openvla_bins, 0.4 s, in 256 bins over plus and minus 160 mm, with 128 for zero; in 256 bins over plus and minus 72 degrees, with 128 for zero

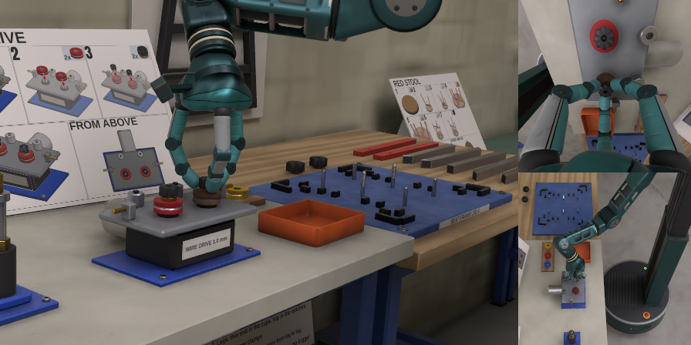R -65 7 1125, -6 98 21, -33 -22 92, 18, tips 0 -16 152, 16 9 153, -14 8 152. Camera 356, 6 -98 -21

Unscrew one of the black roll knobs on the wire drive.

128 128 128 126 162 136 43 128 125 128 132 130 127 124 130 128
